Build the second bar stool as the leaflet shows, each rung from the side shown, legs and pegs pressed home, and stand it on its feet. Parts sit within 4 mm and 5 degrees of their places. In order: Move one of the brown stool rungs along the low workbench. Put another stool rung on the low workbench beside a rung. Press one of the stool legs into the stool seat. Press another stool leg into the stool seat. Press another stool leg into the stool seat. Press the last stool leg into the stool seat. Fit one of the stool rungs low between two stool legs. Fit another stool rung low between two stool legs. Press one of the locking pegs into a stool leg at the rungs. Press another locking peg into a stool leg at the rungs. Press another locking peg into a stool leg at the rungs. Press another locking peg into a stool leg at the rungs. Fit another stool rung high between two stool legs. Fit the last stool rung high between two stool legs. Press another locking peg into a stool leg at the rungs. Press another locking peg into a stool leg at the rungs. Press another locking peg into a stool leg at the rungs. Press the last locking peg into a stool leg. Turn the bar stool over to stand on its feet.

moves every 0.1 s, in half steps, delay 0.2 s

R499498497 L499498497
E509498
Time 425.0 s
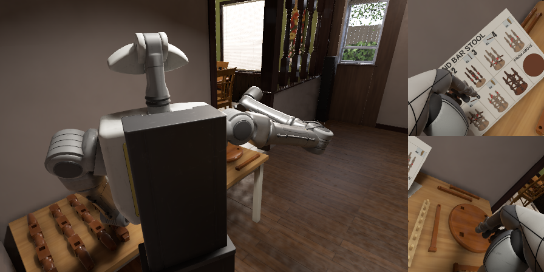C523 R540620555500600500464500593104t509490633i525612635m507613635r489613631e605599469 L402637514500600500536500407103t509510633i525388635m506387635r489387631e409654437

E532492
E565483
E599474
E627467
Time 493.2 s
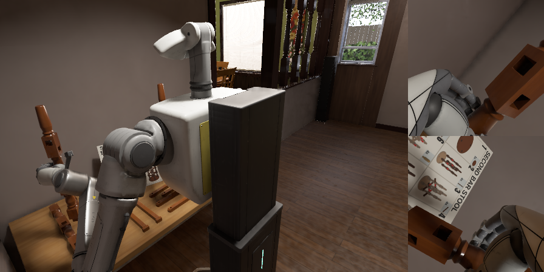C523 R442616554524517596403501524028t515528634i525572635m506572635r489572631e524636537 L351613458480526594598500521028t514474634i526431635m507429635r489428631e421648350

Rt500528491 Lt498471491
Rt500528491 Lt498470491r500502500
Rt499528491 Lt498470491 B500497500
Rt499528491 Lt498470491 B500490500
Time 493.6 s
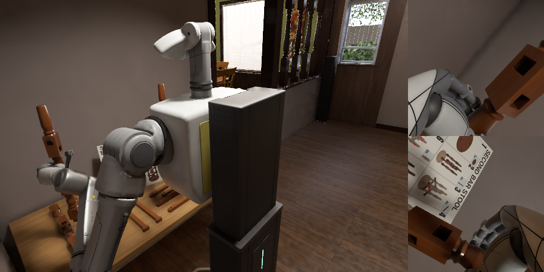C523 R442616554524517596403501524028t515528634i525572635m506572635r489572631e524636537 L351612458480526594598500521028t514474634i526431635m507429635r489428631e421648350

Rt499528491 Lt498471491r500503499 B500481500
Rt499528491 Lt498471490 B501473500
Rt499528491 Lt498471490 B501465501
Rt499528491 Lt498470490 B501458501
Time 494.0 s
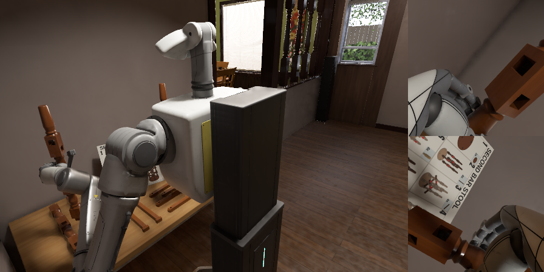C523 R447616559524517596403501524028t515528634i525572635m506572635r489572631e529635542 L356612463480526595598500521028t514474634i526431635m507429635r489428631e425648355

Rt499528491 Lt498471491 B501451501
Rt499528491 Lt498471491 B502445500
Rt499528491 Lt498471491 B502440501
Rt499528491 Lt498471491 B501436501
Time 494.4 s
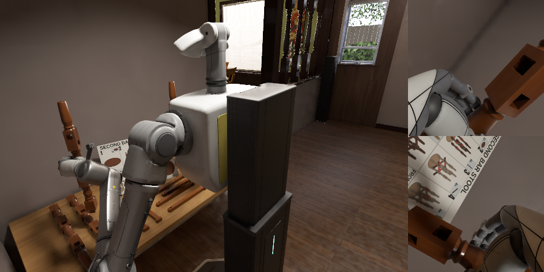C523 R458616571524517596403501524028t515528634i525572635m506572635r489572631e542635557 L367612475480526594598499521028t515474634i526431635m507429635r489428631e439648370

Rt499528491 Lt498471491 B501431501
Rt499528491 Lt498471491 B502428500
Rt499528491 Lt498471491 B502426501
Rt499528491 Lt498471491 B502426501
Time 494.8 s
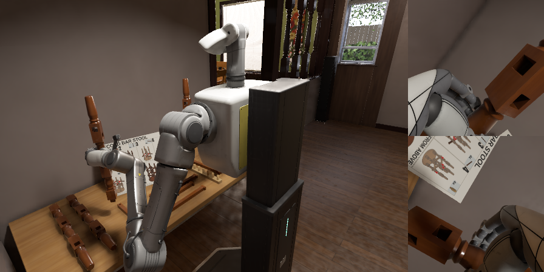C523 R476616591523517596403501524028t515528634i525572635m506572635r489572631e560635577 L385612494480526594598500521028t515474634i526431635m507429635r489428631e458648390

Rt499528491 Lt498471491 B502426501
Rt499528491 Lt498471491 B502426501
Rt499528491 Lt498471490 B502428501
Rt499528491 Lt498471490 B502431501
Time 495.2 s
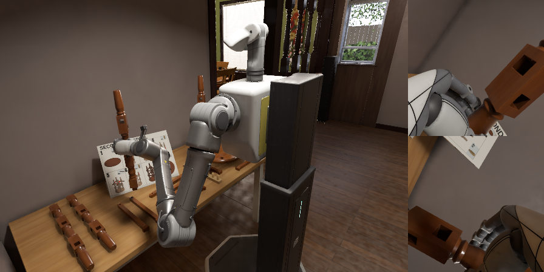C523 R498616617523517596403501523028t515528634i525572635m506572635r489572631e580635600 L408612520479526594598500522028t515474634i526431635m507429635r489428631e478648413

Rt499528491 Lt498471490 B501434500
Rt499528491 Lt498471491 B501439500
Rt499528491 Lt498471491 B501444501
R500496497t499528491 Lt498471491 B501451501
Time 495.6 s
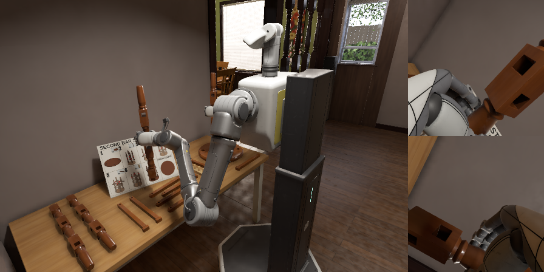C523 R515616635523517596403501523028t515527634i525572635m506572635r489572631e599635621 L425612538479526594598500522028t515474634i526431635m507429635r489428631e497648433

Rt499528491 Lt497471491 B501457501
Rt499528491 Lt497471491 B501464500
Rt499528491 Lt497471491 B501472500
Rt498528491 Lt497471491 B501481500
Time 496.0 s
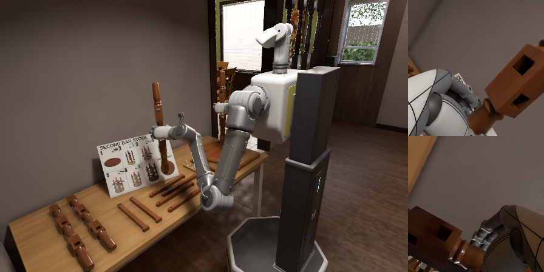C523 R529616651523517596403501523028t515528634i525572635m506572635r489572631e611635635 L439612554479526594598500522028t515474634i526431635m507429635r489428631e509648447

Rt498528491 Lt497471491 B500488500
Rt498528491 Lt497471491
Rt498528491 Lt497471490m500510495
Rt498528491 Lt497471490r501502500
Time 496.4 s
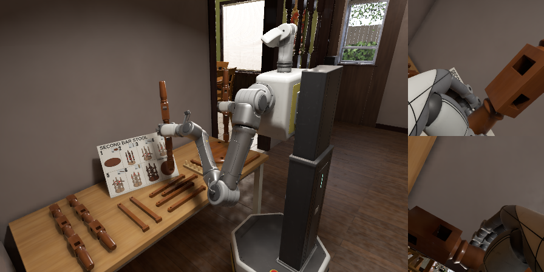C523 R533616655523517596403501523028t515527634i525572635m506572635r489572631e615635639 L443612558479526594598500522028t515474634i526431635m507429635r489428631e513648451

Rt498528491 Lt497471491
Rt498528491 Lt497471491
Rt498528491 Lt497471491m499510496r500503499
Rt498528491 Lt497471491
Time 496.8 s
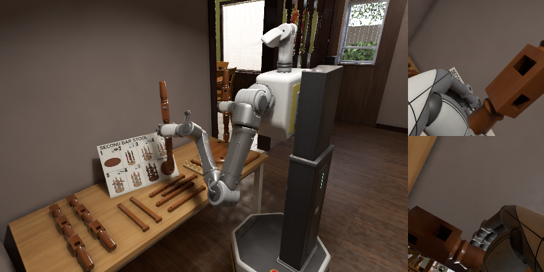C523 R532616655523517596403501523028t515527634i525572635m506572635r489572631e615635639 L443612558479526594598500522028t515474634i526431635m507429635r489428631e513648451

Rt498528491 Lt497471491
Rt498528491 Lt497471491
Rt498528491 Lt497471491r500502500
Rt498528491 Lt497471491
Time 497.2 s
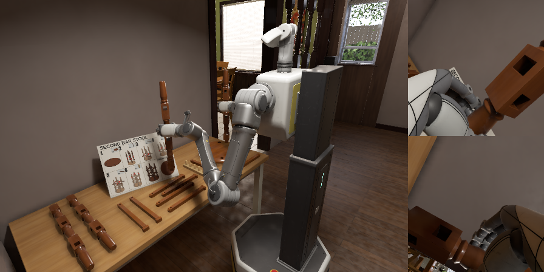C523 R533616655523517596403501523028t515527634i525572635m506572635r489572631e615635639 L443612558479526594598500522028t515474634i526431635m507429635r489428631e513648451

R500498506500504500500t498528491 Lt497471491
R494500514500508500500t498528491e488510487 Lt497471491r500503499
R489502524500514500500t498528491e478518474 Lt497471491
R486502532499518501500t498528491e470522465 Lt497471491
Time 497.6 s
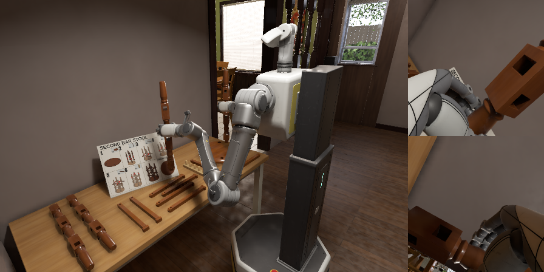C523 R532616657526517595403501526028t515527634i525572635m506572635r489572631e613636638 L443612558479526594598500522028t515474634i526431635m507429635r489428631e513648451

R480500540499522501500t498528491e459520465 Lt497471491
R476500547500524500500t498528491e449516466 Lt497471491
R474500549500526500500t498528491e443510468 Lt497471491
R477500549500526500500t498528491e443498480 Lt497471491
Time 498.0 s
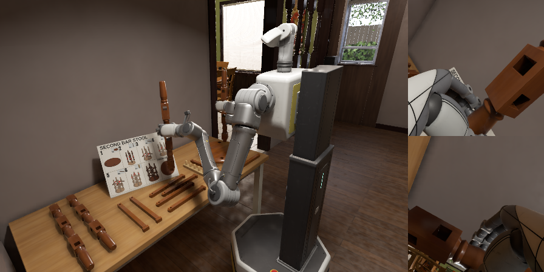C523 R529617663538518591408501538028t515527634i525572635m506572635r489572631e605640631 L443612558479526594598500522028t515474634i526431635m507429635r489428631e513648451

R479500547500526500500t498528491 Lt497471491
R477500549501526501500t498527491e444486492 Lt497471491
R478500550501526501500t497527491e440488482 Lt497471491
R480502549499526501500t497527491e442484485 Lt497471491
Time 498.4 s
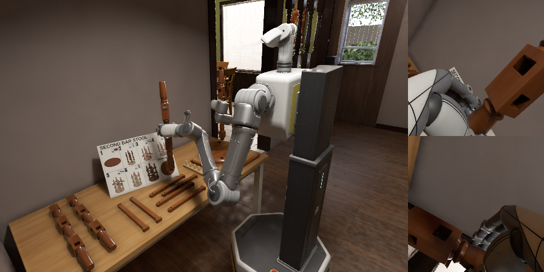C523 R524618675557518580418501558028t515527634i525572635m506572635r489572631e594639627 L443612558479526594598500522028t515474634i526431635m507429635r489428631e513648451

R486510538499520501500t497527491 Lt497471491
R492524524500512500500t497527491 Lt497471491
R498530513t497527491m500492497 Lt497471491m500510496
R500526506t497527491 Lt497471490
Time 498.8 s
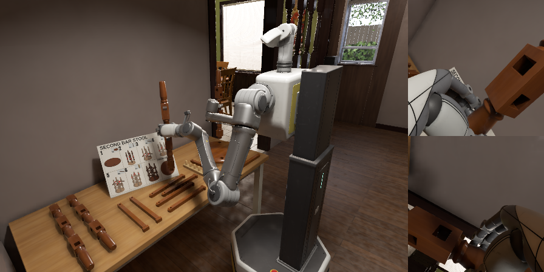C523 R521621683569518570428502570028t515528634i525572635m506572635r489572631e585636625 L443612558479526594598500522028t515474634i526431635m507429635r489428631e513648451

R501516501500500503500t497527491 Lt497471490
Rt497527491 Lt497471490
Rt497527491 Lt497471490
Rt497527491 Lt497471491
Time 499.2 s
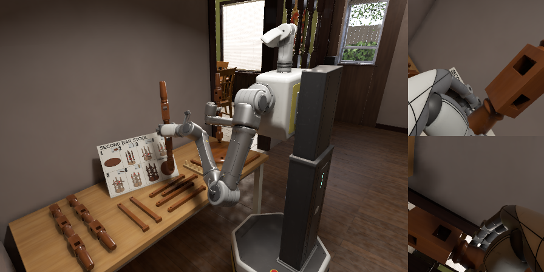C523 R521625683569518570429501570028t515527634i525572635m507572635r489572631e585637624 L443612558479526594598500522028t515474634i526431635m507429635r489428631e513648451

Rt497527491 Lt497471491
Rt497527491 Lt497471491
Rt497527491 Lt497471491
Rt497527491 Lt497471491
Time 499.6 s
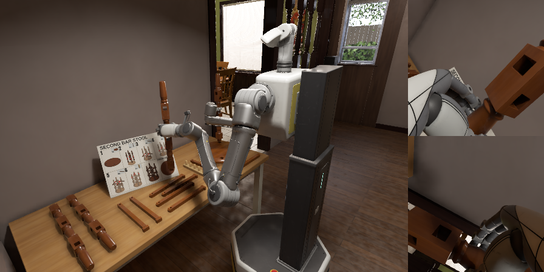C523 R520625683569518570428501570028t515527634i525572635m507572635r489572631e585637624 L443612558479526594598500522028t515474634i526431635m507429635r489428631e513648451

Rt497527491 Lt497471490
R503500497t497527491 Lt497471490
R503502497t497527491 Lt497471491
R503502497t497527491 Lt497471491
R504502499t497527491 Lt497471491
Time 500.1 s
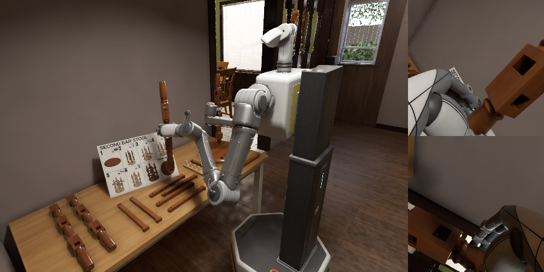C523 R520626683569518570428501570028t515527634i525572635m507572635r489572631e585637624 L443612558479526594598500522028t515474634i526431635m507429635r489428631e513648451

R504504499501500501500t497527491 Lt497471490
R504506499t497527491 Lt497471490
R504504499t497527491 Lt497471491
R503504497t497527491 Lt497471491
